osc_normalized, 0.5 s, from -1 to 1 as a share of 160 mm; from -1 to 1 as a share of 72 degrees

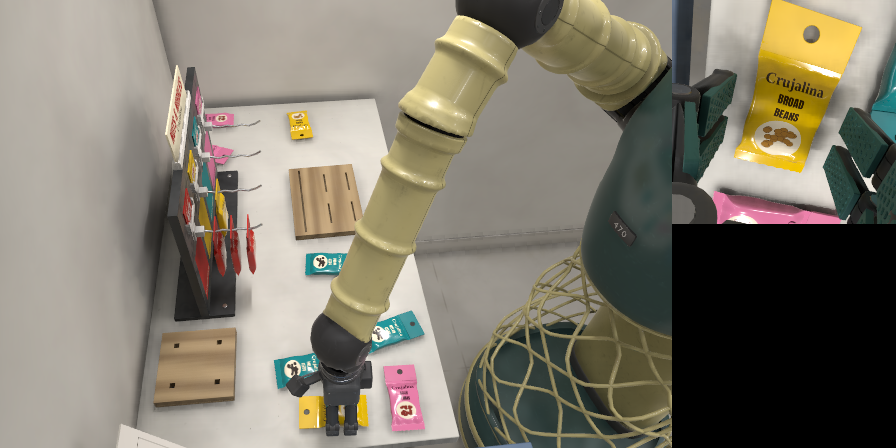R 716 72 35, 0 0 -100, -24 -97 0, 74. Base. Camera 836 439 951, -19 -63 -75, -96 28 0

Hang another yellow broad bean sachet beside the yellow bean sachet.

[0.005, 0.004, -0.077, 0.000, 0.001, 0.002, 0.20, 0.000, 0.000, 0.000]
